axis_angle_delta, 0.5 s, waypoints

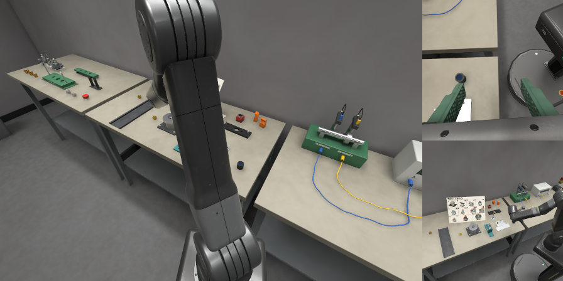R 431 85 267, -20 -59 -78, -94 35 -1, 76. Base. Camera -88 13 736, 72 10 -68, 14 -99 0

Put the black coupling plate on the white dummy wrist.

position: 6.1 -3.0 -3.9; rotation: 0.01 0.00 -1.00 35.3
